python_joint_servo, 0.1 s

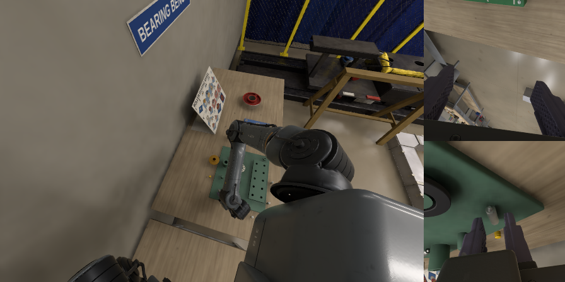R joints 38 35 -118 112 -51 -94 10, 195 -215 901, 50 -28 -82, 49 87 0, 25. L joints 118 19 -122 135 -70 43 11, 200 189 1239, -53 37 -76, -15 -93 -35, 94. Torso joints 648. Base. Head -66 60. Camera 187 -61 1764, 20 -45 -87, -91 -41 0
right.servo_j([0.664, 0.616, -2.058, 1.957, -0.893, -1.640, 0.180])
right.gripper.move(0.025)
left.servo_j([2.058, 0.329, -2.137, 2.354, -1.214, 0.744, 0.195])
left.gripper.move(0.094)
torso.move(0.648)
base.move(0.000, 0.000, 0.000)
head.move(-1.150, 1.052)

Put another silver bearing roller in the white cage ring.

right.servo_j([0.680, 0.589, -2.093, 1.924, -0.891, -1.616, 0.210])
head.move(-1.149, 1.051)
